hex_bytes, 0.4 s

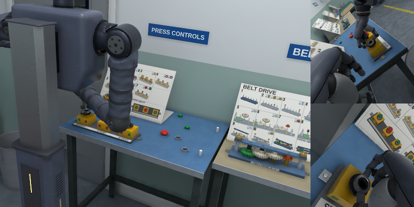R -297 641 1374, 1 100 0, 35 0 94, 16, tips 16 25 107, 17 68 108, 6 45 62, -10 42 56, -22 42 51. L -525 529 1529, 22 97 -13, -83 26 49, 19, tips 15 -23 125, 15 -70 125, 6 -43 74, -10 -41 66, -22 -39 59. Camera 700, 3 38 93, 100 -8 0

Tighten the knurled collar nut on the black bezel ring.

800800800800800800BA87F27888127F687B8058007F98218057F081F800800800800800800800800800CCD800800800800800800800800800800800800800800800
